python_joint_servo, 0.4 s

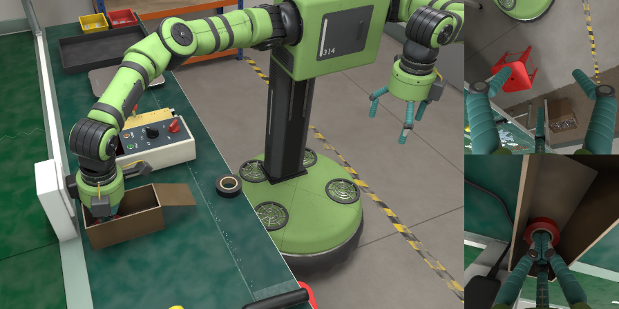R joints -48 115 7 42 128 -75 0, 364 -708 780, -5 -10 -99, 64 76 -11, 2. L joints 100 2 -77 79 -82 104 -100, 443 -66 893, 0 0 -100, 0 100 0, 102. Torso joints 533. Camera 963 -670 1453, -69 28 -67, 39 92 -1
right.servo_j([-0.844, 1.999, 0.120, 0.727, 2.236, -1.304, -0.003])
right.gripper.move(0.002)
left.servo_j([1.744, 0.029, -1.351, 1.385, -1.438, 1.821, -1.749])
left.gripper.move(0.102)
torso.move(0.533)

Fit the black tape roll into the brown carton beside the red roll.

right.servo_j([-0.493, 2.024, 0.012, 0.873, 2.120, -1.451, 0.092])
right.gripper.move(0.000)
left.servo_j([1.745, 0.029, -1.350, 1.387, -1.437, 1.821, -1.748])
